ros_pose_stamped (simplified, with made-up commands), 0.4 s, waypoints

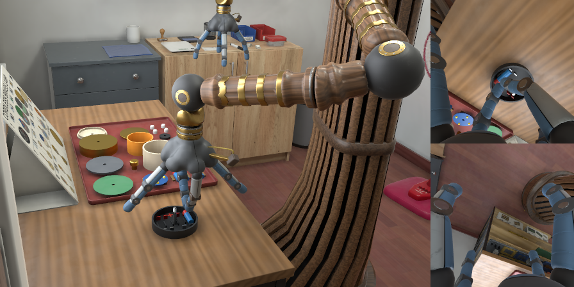R 297 -499 160, 0 0 -100, 0 100 0, 195, tips 0 -110 179, 109 0 179, 0 109 179, -109 0 179. L 474 511 58, 0 0 -100, -28 96 0, 0, tips 0 8 179, 144 0 160, 0 -8 179, -146 0 158. Base. Camera 520 1506 681, -10 -90 -42, -100 9 4
right_pose: {position: {x: 0.2971, y: -0.4986, z: 0.1603}, orientation: {x: 0.000, y: -1.000, z: 0.000, w: 0.001}}
right_gripper: {position: 0.1954}
right_thumb: {thumb_x: 0.0000, thumb_y: -0.1096, thumb_z: 0.1789}
right_index: {index_x: 0.1094, index_y: -0.0001, index_z: 0.1790}
right_middle: {middle_x: 0.0000, middle_y: 0.1094, middle_z: 0.1790}
right_ring: {ring_x: -0.1094, ring_y: -0.0001, ring_z: 0.1790}
left_pose: {position: {x: 0.4739, y: 0.5111, z: 0.0576}, orientation: {x: -0.142, y: 0.990, z: 0.001, w: 0.001}}
left_gripper: {position: 0.0000}
left_thumb: {thumb_x: 0.0000, thumb_y: 0.0076, thumb_z: 0.1788}
left_index: {index_x: 0.1439, index_y: 0.0000, index_z: 0.1595}
left_middle: {middle_x: 0.0000, middle_y: -0.0083, middle_z: 0.1791}
left_ring: {ring_x: -0.1456, ring_y: 0.0000, ring_z: 0.1579}
base: {forward: 0.0000, left: 0.0000, turn_left: 0.000}

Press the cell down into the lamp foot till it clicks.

right_pose: {position: {x: 0.2971, y: -0.4984, z: 0.1604}, orientation: {x: 0.000, y: -1.000, z: -0.001, w: 0.001}}
right_index: {index_x: 0.1093, index_y: -0.0001, index_z: 0.1790}
right_middle: {middle_x: 0.0000, middle_y: 0.1093, middle_z: 0.1790}
right_ring: {ring_x: -0.1093, ring_y: -0.0001, ring_z: 0.1790}
left_pose: {position: {x: 0.4743, y: 0.5113, z: 0.0463}, orientation: {x: -0.142, y: 0.990, z: 0.001, w: 0.001}}
left_thumb: {thumb_x: 0.0000, thumb_y: -0.0150, thumb_z: 0.1632}
left_index: {index_x: 0.1324, index_y: 0.0000, index_z: 0.1689}
left_middle: {middle_x: 0.0000, middle_y: 0.0245, middle_z: 0.1546}
left_ring: {ring_x: -0.1329, ring_y: 0.0000, ring_z: 0.1679}
base: {forward: 0.0001, left: 0.0000, turn_left: 0.000}
